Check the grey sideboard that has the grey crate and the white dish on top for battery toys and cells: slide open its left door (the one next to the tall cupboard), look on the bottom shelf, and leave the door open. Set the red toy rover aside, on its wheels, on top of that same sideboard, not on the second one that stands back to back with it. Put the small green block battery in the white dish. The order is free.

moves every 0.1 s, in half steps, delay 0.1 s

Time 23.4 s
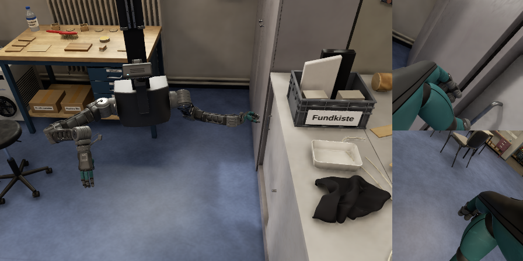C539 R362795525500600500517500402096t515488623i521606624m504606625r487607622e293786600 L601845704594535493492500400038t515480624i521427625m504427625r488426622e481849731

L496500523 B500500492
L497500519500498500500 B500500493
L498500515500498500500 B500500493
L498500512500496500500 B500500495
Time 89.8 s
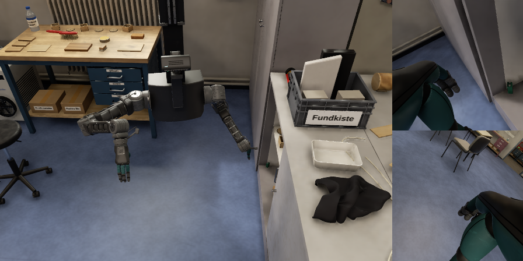C539 R409785523500600500513500401096t515488623i521606624m504606625r487607622e344775602 L588914687520598503490506401065t515494624i521414625m504413625r487413621e533833730

R500538500e501540498 L500538500e501540503
R500532500e504538497 L500530500e500538504
R500524500e502530496 L500522500e501530503
R500516500e501518498 L500516500e500520500
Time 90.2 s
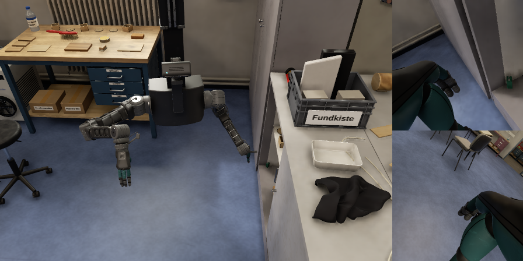C539 R409793523500600500513500401096t515488623i521606624m504606625r487607622e344784602 L588922686520598503490505401065t515494624i521414625m504413625r487413621e533841730

R500508500e500508500 L500510500e500508500
hold
hold
hold
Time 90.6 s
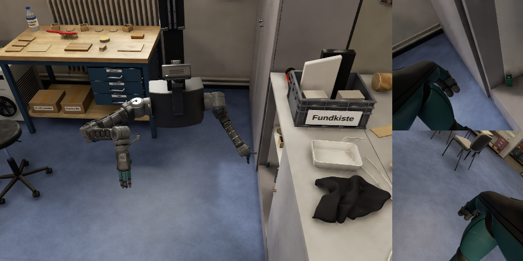C539 R409795523500600500513500401096t515488623i521606624m504606625r487607622e344786601 L588924686520598503490506401065t515494624i521414625m504413625r487413621e533844730

Li500498501
Lt500505500i501493501m500496500r501508499
Lt500512500i502490501m501490500r501528489
Lt500516499i503485499m501484500r502544466
L500500500t500514499i502490499m502485500r502536452
Li501493499r502518462
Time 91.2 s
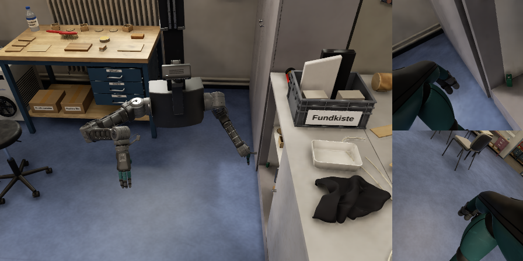C539 R409795523500600500513500401096t515488623i521606624m504606625r487607622e344786601 L588924686520598503490506401087t515505624i523402626m505403626r488443608e533844730

Li500497499
Lr501501493
Lt500499501i501500500m500501500r500499495
L500502500500502500500t500499501i500499500m500501500
